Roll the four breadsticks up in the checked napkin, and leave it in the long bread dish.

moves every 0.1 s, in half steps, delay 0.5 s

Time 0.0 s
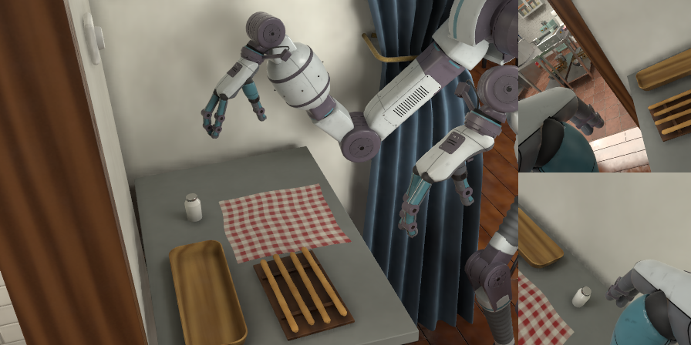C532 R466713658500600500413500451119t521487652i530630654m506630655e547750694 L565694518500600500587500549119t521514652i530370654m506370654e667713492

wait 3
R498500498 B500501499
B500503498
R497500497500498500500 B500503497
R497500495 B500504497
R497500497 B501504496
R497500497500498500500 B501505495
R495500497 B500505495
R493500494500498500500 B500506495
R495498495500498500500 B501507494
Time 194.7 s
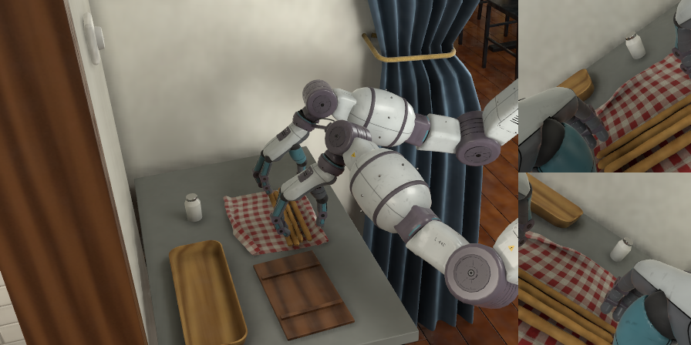C532 R492755646501600500402501480067t521514654i530602655m506602655e622739661 L502755599500600499598500520067t521486653i530398655m506398654e586727507

R481504494 L481504496
R474500495 L475500497
R474500495 L475500497
R477500496 L477500496
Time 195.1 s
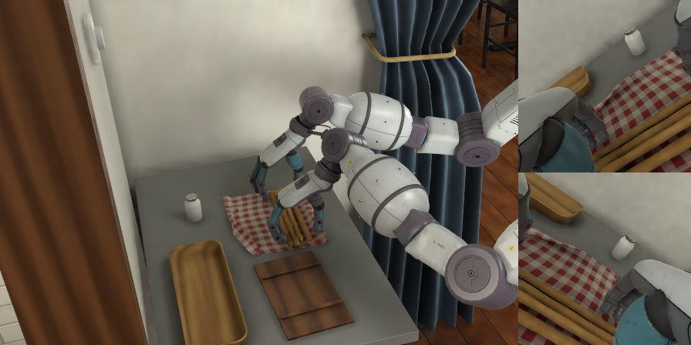C532 R490760646500600500402500480068t521514654i530602655m506602655e622739660 L500760599500600499598500520068t521486653i530398655m506398654e586727507

R479500495 L479500495
R486498497 L486498497
hold
hold
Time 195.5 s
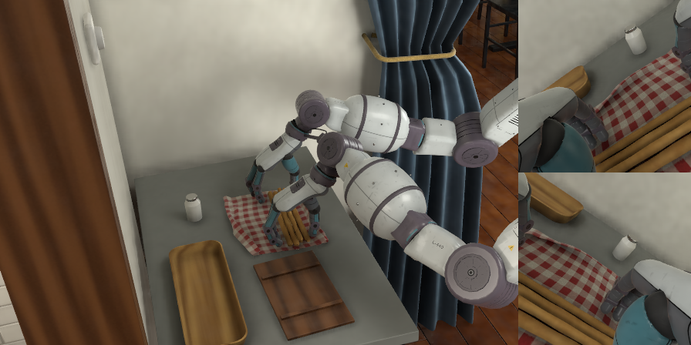C532 R487761645500600500402500480068t521513654i530602655m506602655e619738658 L497761598500600499598500520068t521486653i530398655m506398654e586726508

hold
hold
hold
hold
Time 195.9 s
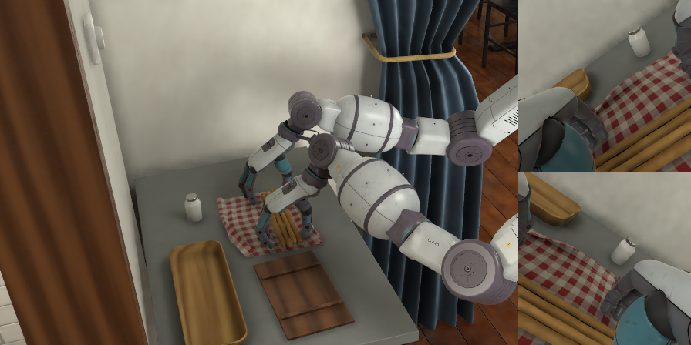C532 R482761644500600500402500480068t521513654i530602655m506602655e616736657 L492761597500600499598500520068t521487653i530398655m506398654e584725508

R500502500 L500502500
R500506500501500502500 L500506500
R500510500 L502510499499500503500
R502510499499500503500 L502510499
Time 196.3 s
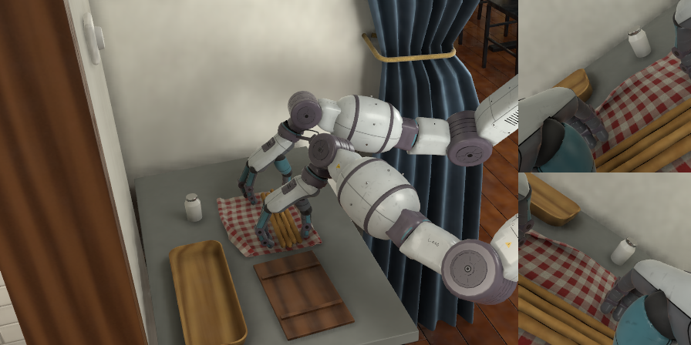C532 R482761644500600500402500480068t521513654i530602655m506602655e616736657 L492761597500600499598500520068t521487653i530398655m506398654e584725508

R500508500 L500506500
R500508500t501501500 Lt501500500
R498506501
hold
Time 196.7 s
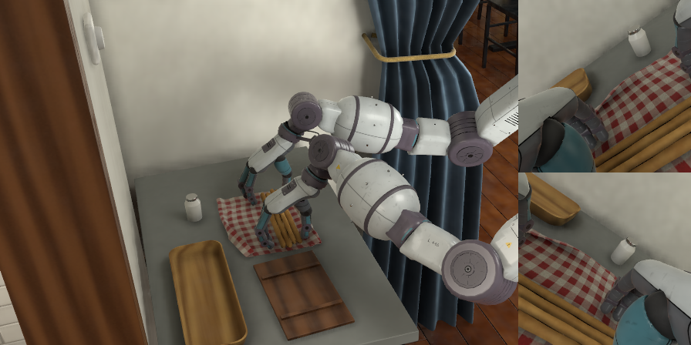C532 R482762644499600500402499481068t521513653i530602655m506602655e616737657 L492762597499600499598501520068t521487653i530398655m506398654e584725508

Rt502500500
hold
hold
R500506500 L501506502t501500500
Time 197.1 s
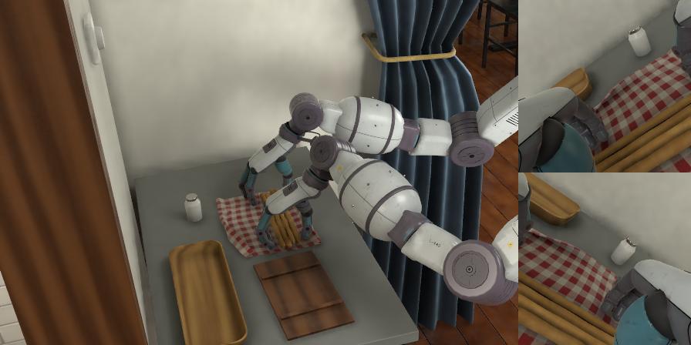C532 R482762644499600500402499480068t520514653i530602655m506602654e617737656 L493762597499600499598501520068t521486653i530398655m506398654e585725508

R506504500 L505504502
R513504501 L512504504
R526504505t502500500 L526504505
R535504508 L537504507
R547504510t501499500 L547504510
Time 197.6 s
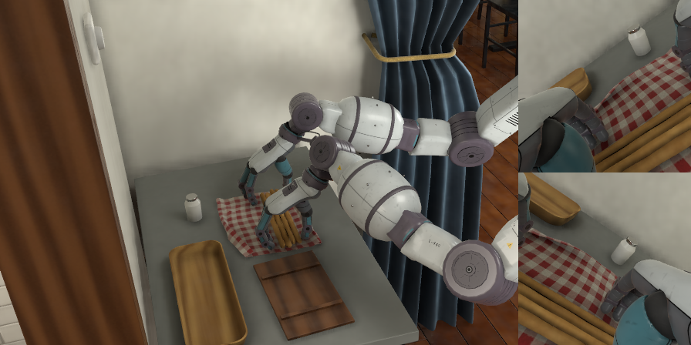C532 R482762644499600500402499480068t521513653i530602655m506602654e616737657 L493762597499600499598501520068t521486653i530398655m506398654e585725508

R554504512t500498500 L554504512
R558504512t500497500 L558504512
R561504513 L558504512t500502501
R558504512t499497500 L556506511500500500500
